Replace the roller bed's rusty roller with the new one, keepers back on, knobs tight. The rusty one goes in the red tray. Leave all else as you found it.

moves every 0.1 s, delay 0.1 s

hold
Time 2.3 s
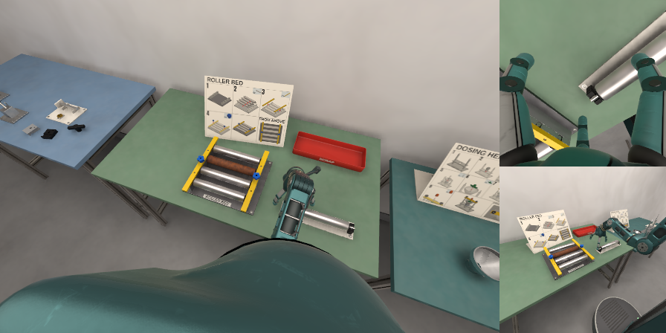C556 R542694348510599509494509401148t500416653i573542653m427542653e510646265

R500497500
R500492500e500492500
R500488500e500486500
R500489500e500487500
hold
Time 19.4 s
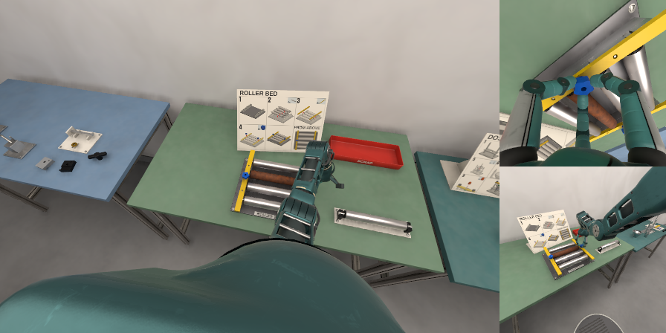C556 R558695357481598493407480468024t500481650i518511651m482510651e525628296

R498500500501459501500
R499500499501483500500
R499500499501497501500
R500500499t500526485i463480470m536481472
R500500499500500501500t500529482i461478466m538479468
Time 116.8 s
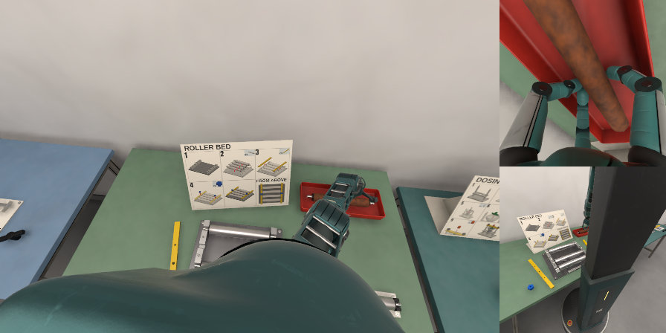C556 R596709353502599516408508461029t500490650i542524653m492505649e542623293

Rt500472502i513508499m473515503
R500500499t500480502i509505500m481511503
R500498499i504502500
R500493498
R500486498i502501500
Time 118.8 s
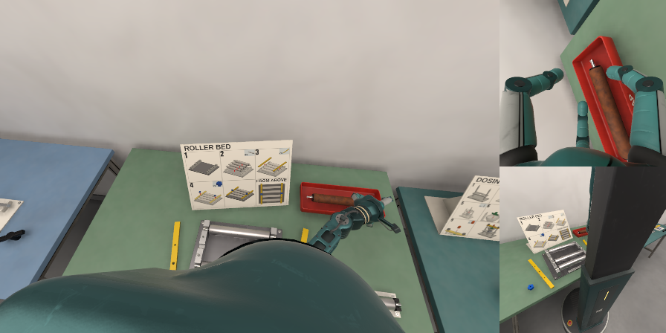C556 R614686333560564548430571492070t500459653i541524653m464521653e520646261

Ri496498500
hold
hold
B498500501
B492500503
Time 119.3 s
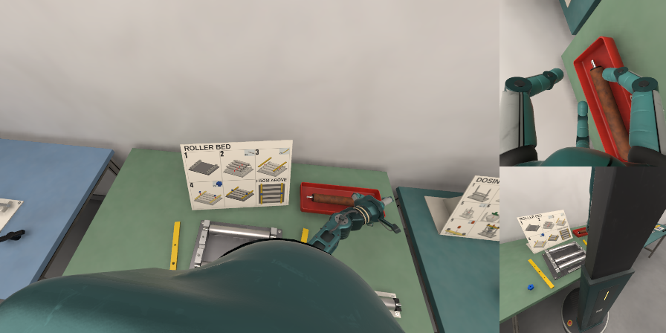C556 R614686333560564548431572492066t500459653i536521653m464521653e520646261

B482500507
B471500511
B460499515
B451499519
B445499520
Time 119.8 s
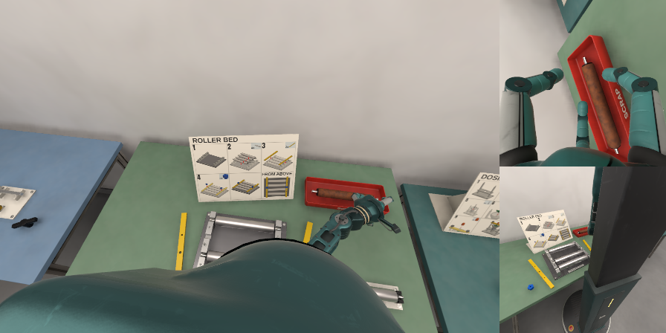C556 R614687332560564547430571492066t500459653i536521653m464521653e519645260

B440499522
R500500500 B436498524
B434498525
B434498523
B436499522
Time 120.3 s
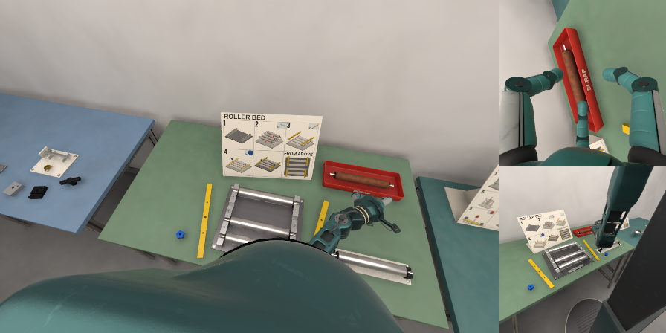C556 R614686333560564548431572492066t500459653i536521653m464521653e520646261

B440499520
B446499520
B453499518
B462499514
B472500509
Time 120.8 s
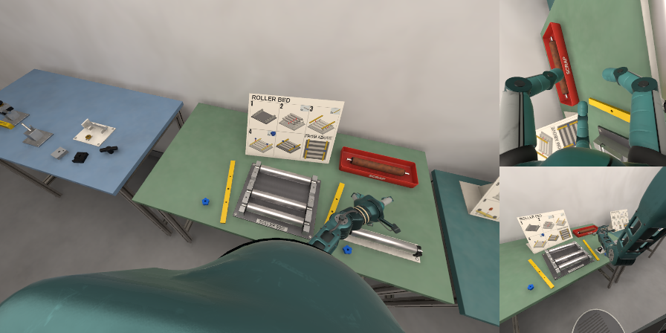C556 R614686333560564548431572492066t500459653i536521653m464521653e520646262

B482500505
hold
hold
hold
hold
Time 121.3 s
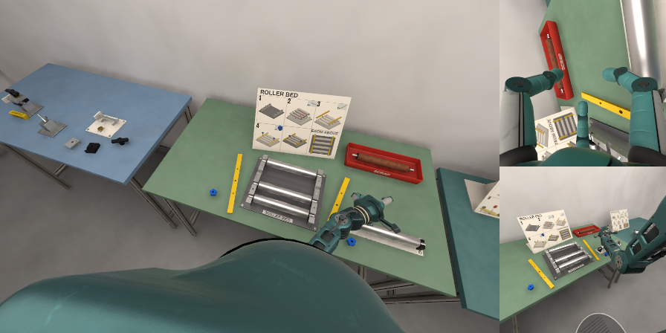C556 R614686333560564548431572492066t500459653i536521653m464521653e520646262

hold
hold
hold
hold
hold
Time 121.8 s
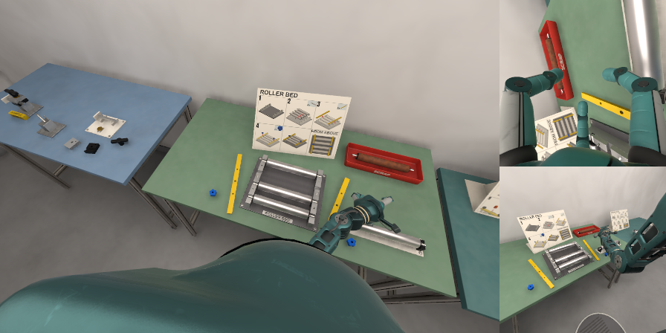C556 R614686333560564548431572492066t500459653i536521653m464521653e520646262

R505502496499500504500
R509503490497500508500
R511502489497500510500
R510502490498500509500
R511504490497500509500
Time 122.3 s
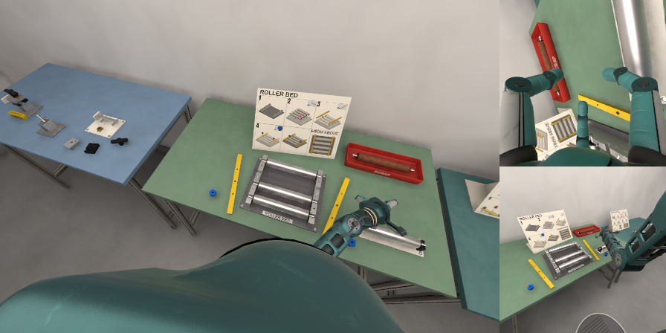C556 R617687330554571546424564490066t500459653i536521653m464521653e522645261

R512506489496500511500
R514507487496500513500
R518512482494500517500
R523516478493500521500
R523516479493500521500
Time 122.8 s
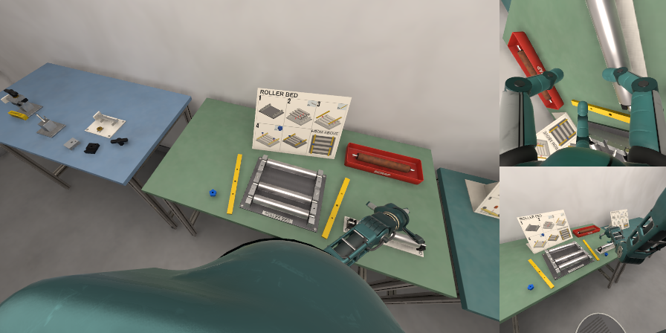C556 R625692322536584540411544487066t500459653i536521653m464521653e532641263

R520515481494500518500
R512510487496500512500
R504503495498500505500
R500500499
R499499500500500500500
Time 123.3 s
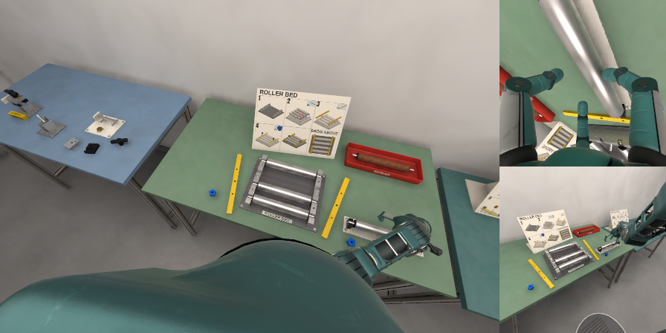C556 R632699314511594532403517484066t500459653i536521653m464521653e549631266

hold
hold
R501504500
R500509500
R500512500
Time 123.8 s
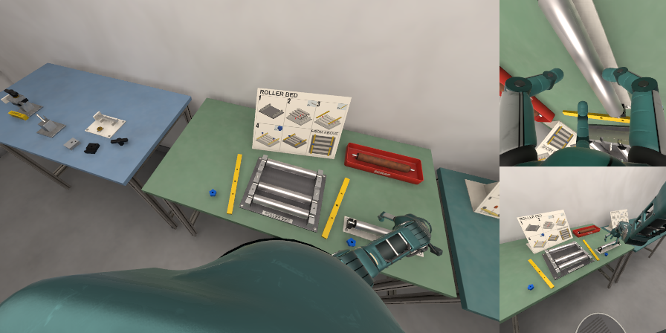C556 R632699314511594532403517484066t500459653i536521653m464521653e550631267

R499514499
R500514499
R500513499
R500509500
R500504500
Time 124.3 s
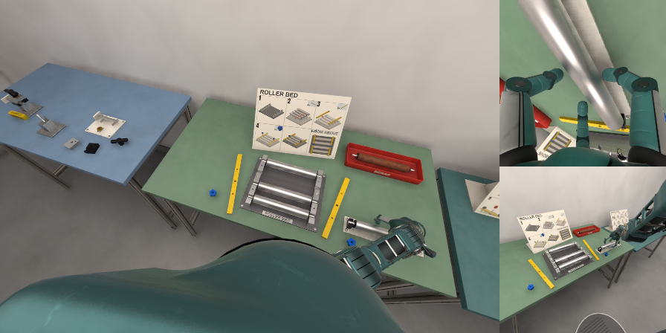C556 R632706313511594532403517484066t500459653i536521653m464521653e553628268

hold
hold
Rt500504500i497498500m503498500
Rt500509500i492495500m508495500
R500500501t500512500i489494500m511494500
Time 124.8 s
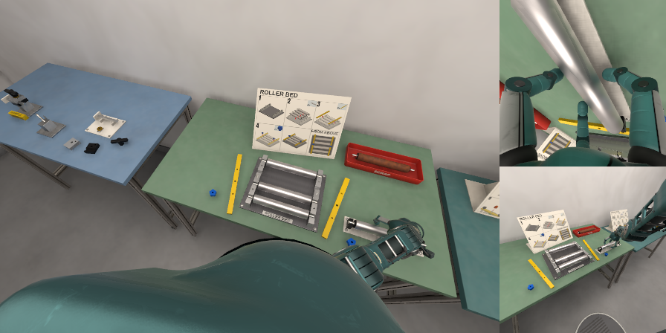C556 R632707313511594532403517484065t500459653i536521653m464521653e554628268

R501499502t500513500i489494500m511494500
R501498503t500513500i500500499m511494500
R501498504t500513500i500500499m511494500
R501499504t500514499m512493499
R501499503t500503499i495497499m504498499
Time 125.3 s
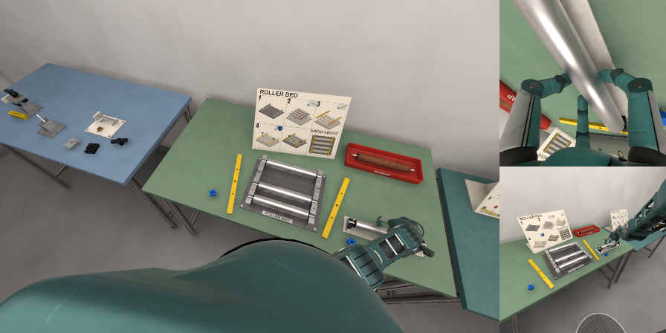C556 R632707315511594532403517484042t500476653i534519654m478513653e554627269

R501499502t500506496i485491496m508496495
R501499502t500511492i476486491m514492490
R501498502t500516491i470483487m519489487
Rm517490489
R500494500t500510495
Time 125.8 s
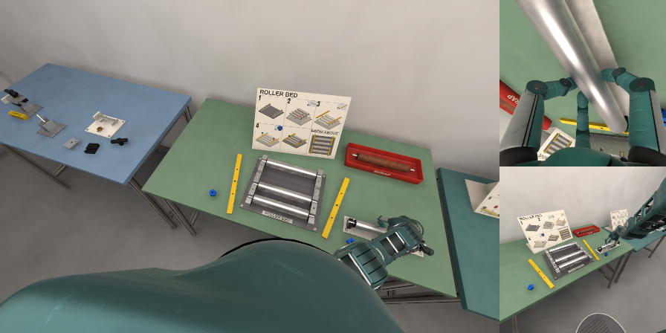C556 R632707316511594532403517484030t500485649i535520653m487507649e555625270

R500490500m512493493
R500485499
R499479499
R499478499
R500480500
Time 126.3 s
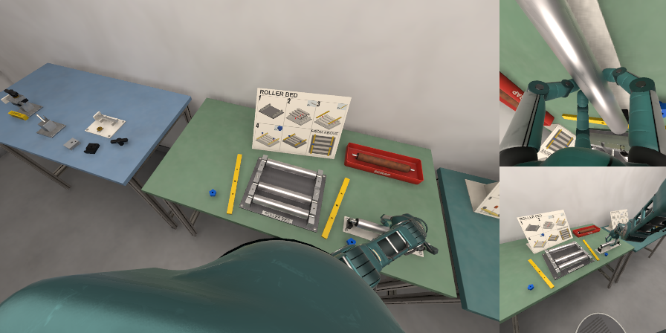C556 R632701315511594532403517484027t500488648i535520653m489506648e552629268

R500488500
hold
hold
hold
R490493505
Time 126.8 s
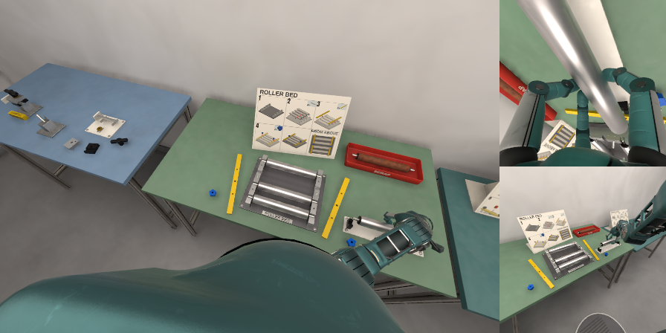C556 R632697316511594532403517484027t500488648i535520653m489506648e550630267

R479488512
R466484521502500499500
R458480526503500498500
R452480529505500498500
R452480530506500498500
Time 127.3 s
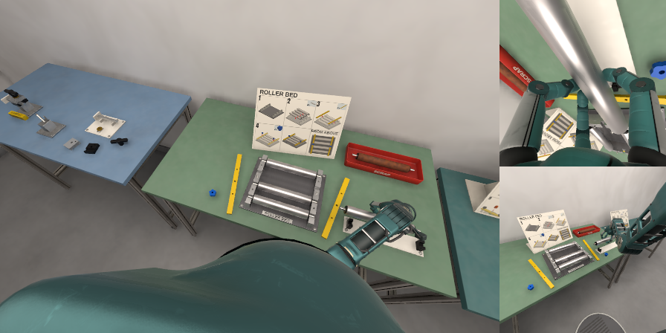C556 R617689325513593536403520485027t500488648i535520653m489506648e538638267

R452483530507500498500
R451486531508500498500
R450491530508499498500
R449493531507499498500
R449497532506500498500
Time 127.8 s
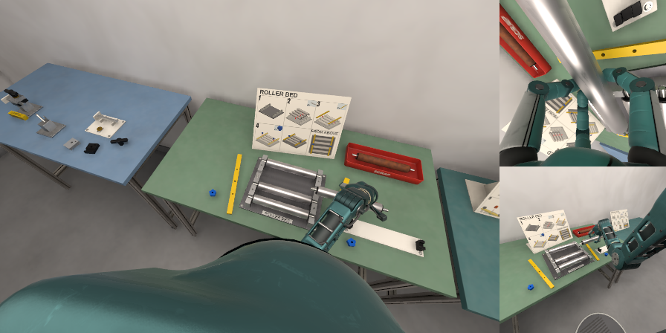C556 R590683343517586548404526488027t500488648i535520653m490506648e520645264

R450501532504500499500
R451505532499500501500
R451507532494500503500
R451510533488500505500
R453513532482500506500
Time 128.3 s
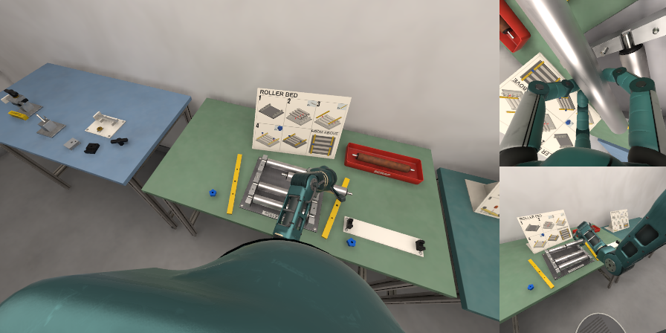C556 R563686360517587546404525488026t500488648i535520653m490506648e512645269

R461512529479500507500
R468512524478500508500
R473512520480500507500
R481516513485500505500
R488516507490500504500
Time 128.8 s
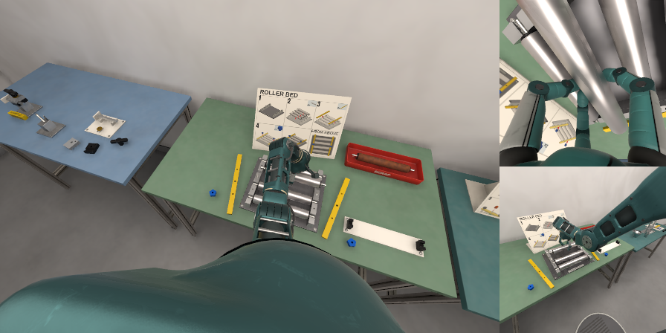C556 R544694373506599511402508482026t500488648i535520653m490506648e512631297

R494509501
R498500499499499501500
hold
R501498499500500500500
hold
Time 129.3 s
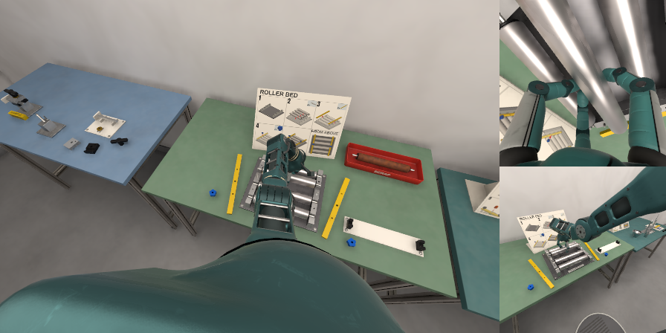C556 R541698374503600505402504481026t500488648i535520653m490506648e512623305

hold
hold
hold
R499497500
hold
R500497500
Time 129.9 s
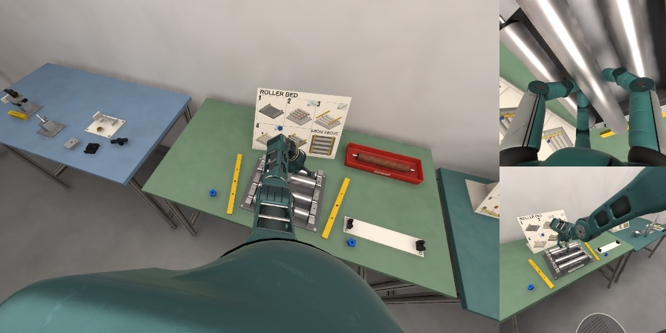C556 R542699374503600505402504481026t500488648i535520653m490506648e512623305

hold
hold
R500502499500500501500
R500506499
R500507499500501501500
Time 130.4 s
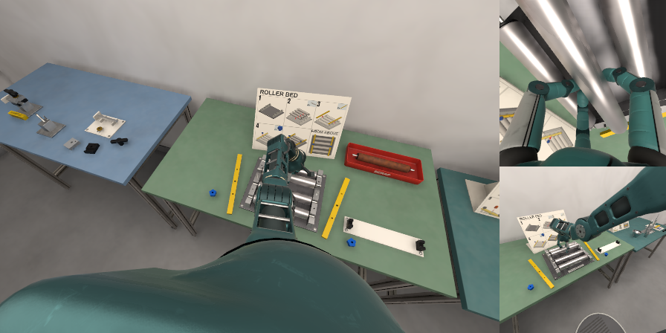C556 R542700374503600505402503481026t500488648i535520653m490506648e512623306

R500506500
R500506500
R500506500
R500506500
R500505500
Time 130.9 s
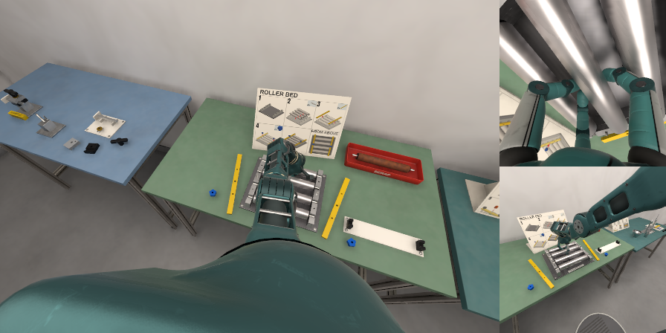C556 R542704374502600505402503482026t500488648i535520653m490506648e513620308

R500503499
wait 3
R499499499t500505497i473484489m508495495
Rt500491502i483490495m495503501
R499499498t500476504i496498498m480512504
Rt500472504i501501499m475514505
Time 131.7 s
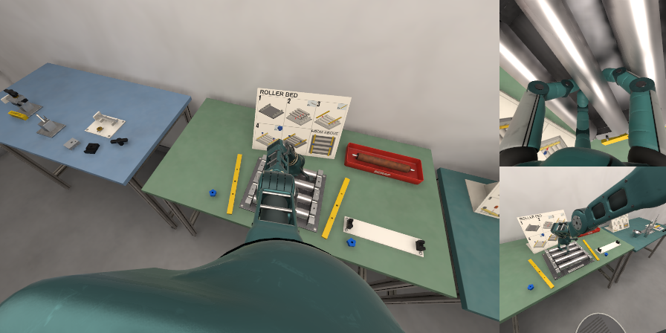C556 R542706374502600505402503482028t500487648i535520654m489506648e513617311

R499499499t500474502m475514503
R500499499t500488500m486508501
R500500498t500497500i502501499m495503500
R500500498
Rm501499500
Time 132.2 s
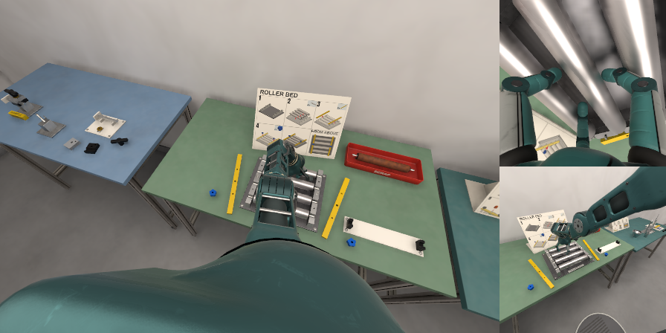C556 R541705374502600505402503482068t500456652i535520652m462522652e513619309

R500500498t500501500i503502500
R500495498
R500488499i504502501
R500480500i504502501
R501474499i500500501
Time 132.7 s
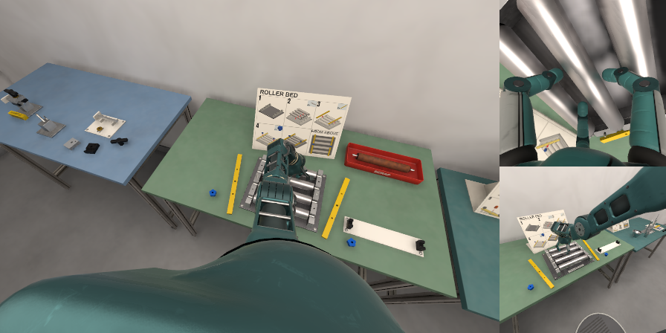C556 R541703373502600505402503482068t500458652i537521652m463521652e512622306

R509472494504498499500
R518472489507497497500i498499500
R528474482508495496500
R538475476509493495500
R545483473505492495500
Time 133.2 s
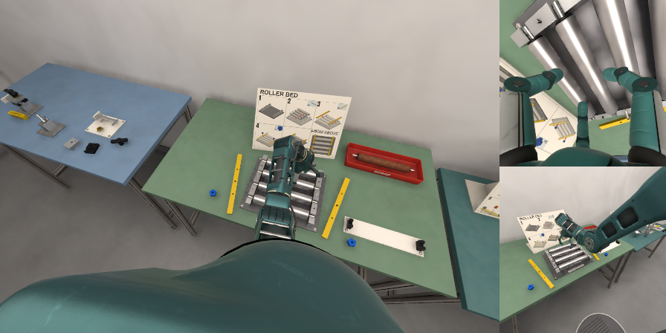C556 R549688369505599513403508478068t500458652i537521653m463521652e513633293

R548491473499491496500
R548503474495491498500
R546515475493492501500
R543525477492493503500
R541531478492493504500
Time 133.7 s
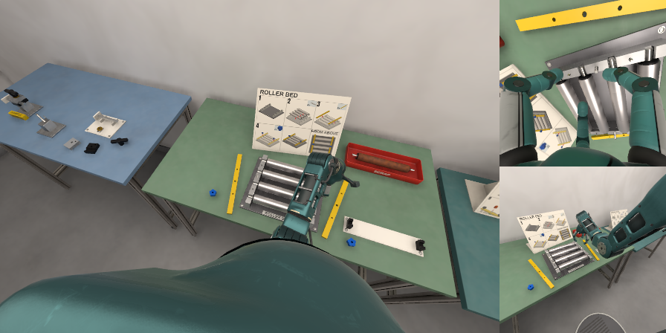C556 R573686354507599513408511462068t500458652i537521653m463521652e522638283

R537533480493493504500
R533533482495494503500
R525528486497495502500
R516519491499497501500
R508509496
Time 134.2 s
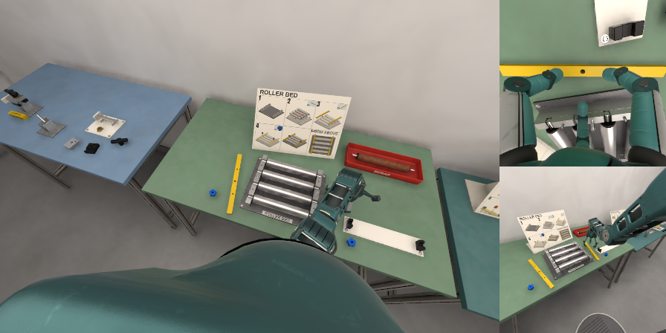C556 R592704344499600501413499451068t500458652i537521653m463521652e536631285

R502503498500500500500
hold
hold
hold
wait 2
R500501501
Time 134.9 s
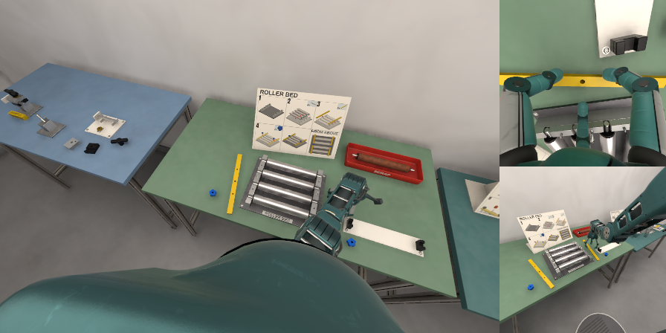C556 R594706342498600501413499450068t500458652i537521653m463521652e538630286

hold
hold
R500505500t500501500i499499500
R500509500t500506500i494497500m506497500
R500511500500501500500t500512500i489494500m510494500
